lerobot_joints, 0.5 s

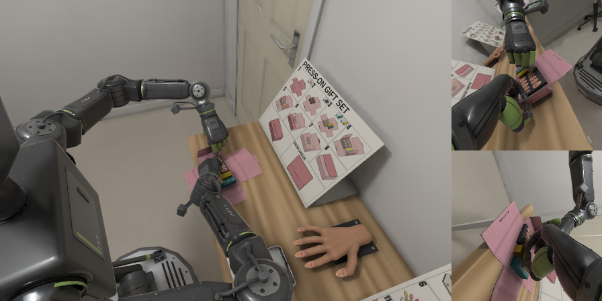R joints 89 18 -111 108 29 -33 24, 449 105 819, 57 12 -81, -7 99 10, 0, tips 17 41 104, 20 51 105, 7 45 63, -10 43 56, -22 42 51. L joints 65 53 -68 86 113 -71 -66, 479 211 823, 0 -9 -100, 0 100 -9, 0, tips 17 -35 106, 20 -48 107, 7 -45 63, -10 -42 56, -22 -42 51. Torso joints 331. Base. Camera 265 -346 1548, 27 58 -77, 90 -44 -2
{"right_j1.pos": 89.3, "right_j2.pos": 17.6, "right_j3.pos": -110.8, "right_j4.pos": 108.3, "right_j5.pos": 29.4, "right_j6.pos": -33.4, "right_j7.pos": 23.8, "right_grip.pos": 0, "right_thumb_x.pos": 16.9, "right_thumb_y.pos": 40.8, "right_thumb_z.pos": 103.8, "right_index_x.pos": 19.7, "right_index_y.pos": 51.1, "right_index_z.pos": 105.1, "right_middle_x.pos": 6.6, "right_middle_y.pos": 44.9, "right_middle_z.pos": 62.8, "right_ring_x.pos": -10.4, "right_ring_y.pos": 43.4, "right_ring_z.pos": 56.0, "right_little_x.pos": -21.8, "right_little_y.pos": 41.6, "right_little_z.pos": 51.1, "left_j1.pos": 65.4, "left_j2.pos": 53.0, "left_j3.pos": -68.2, "left_j4.pos": 85.8, "left_j5.pos": 113.1, "left_j6.pos": -70.9, "left_j7.pos": -66.2, "left_grip.pos": 0, "left_thumb_x.pos": 17.3, "left_thumb_y.pos": -35.3, "left_thumb_z.pos": 105.8, "left_index_x.pos": 19.9, "left_index_y.pos": -48.2, "left_index_z.pos": 107.2, "left_middle_x.pos": 6.5, "left_middle_y.pos": -44.8, "left_middle_z.pos": 62.7, "left_ring_x.pos": -10.3, "left_ring_y.pos": -42.2, "left_ring_z.pos": 56.1, "left_little_x.pos": -21.8, "left_little_y.pos": -41.5, "left_little_z.pos": 51.1, "t1.pos": 330.9, "forward.pos": 0.0, "left.pos": 0.0, "turn_left.pos": 0.0}

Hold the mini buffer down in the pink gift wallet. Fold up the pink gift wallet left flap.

{"right_j1.pos": 87.7, "right_j2.pos": 17.3, "right_j3.pos": -111.3, "right_j4.pos": 107.6, "right_j5.pos": 28.0, "right_j6.pos": -33.5, "right_j7.pos": 23.9, "right_grip.pos": 0, "right_thumb_x.pos": 21.2, "right_thumb_y.pos": 60.7, "right_thumb_z.pos": 90.2, "right_index_x.pos": 23.5, "right_index_y.pos": 32.9, "right_index_z.pos": 92.5, "right_middle_x.pos": 6.6, "right_middle_y.pos": 44.7, "right_middle_z.pos": 62.5, "right_ring_x.pos": -10.6, "right_ring_y.pos": 43.7, "right_ring_z.pos": 55.9, "right_little_x.pos": -21.4, "right_little_y.pos": 41.6, "right_little_z.pos": 51.1, "left_j1.pos": 73.1, "left_j2.pos": 47.6, "left_j3.pos": -73.6, "left_j4.pos": 90.9, "left_j5.pos": 100.2, "left_j6.pos": -74.9, "left_j7.pos": -50.6, "left_grip.pos": 0, "left_thumb_x.pos": 18.3, "left_thumb_y.pos": -46.3, "left_thumb_z.pos": 99.8, "left_index_x.pos": 22.9, "left_index_y.pos": -33.3, "left_index_z.pos": 94.1, "left_middle_x.pos": 6.5, "left_middle_y.pos": -44.8, "left_middle_z.pos": 62.7, "left_ring_x.pos": -10.5, "left_ring_y.pos": -42.2, "left_ring_z.pos": 55.9, "left_little_x.pos": -21.7, "left_little_y.pos": -42.3, "left_little_z.pos": 51.1, "t1.pos": 330.5, "forward.pos": 0.2, "left.pos": 0.1, "turn_left.pos": 0.0}
